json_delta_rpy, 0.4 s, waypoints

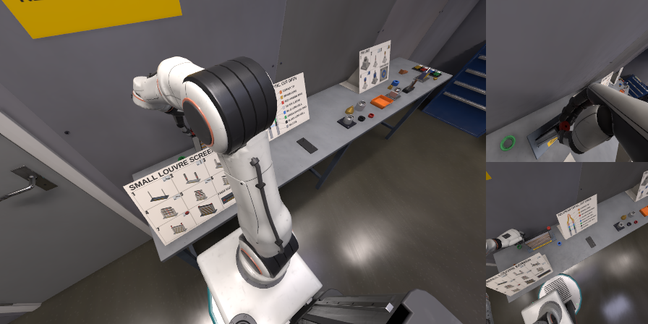R 642 -33 234, 0 0 -100, 47 -88 0, 18, tips 20 47 177, 34 84 178, 9 87 178, -14 61 79, -31 59 72. Base. Head -34 52. Camera 3 114 778, 51 -34 -79, -56 -83 0

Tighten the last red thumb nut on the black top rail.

{"arm": {"position": {"x": 2.0, "y": -0.2, "z": -0.7}, "rotation": {"roll": -0.4, "pitch": 0.3, "yaw": -22.0}, "grip": 0.02, "thumb": {"thumb_x": 2.8, "thumb_y": 18.9, "thumb_z": -6.0}, "index": {"index_x": -1.5, "index_y": -7.5, "index_z": -2.3}, "middle": {"middle_x": -0.3, "middle_y": -9.8, "middle_z": -3.8}, "ring": {"ring_x": -0.6, "ring_y": -0.1, "ring_z": 0.2}, "little": {"little_x": 0.6, "little_y": 0.0, "little_z": 0.0}}, "base": {"forward": 0.1, "left": 0.0, "turn_left": 0.0}}
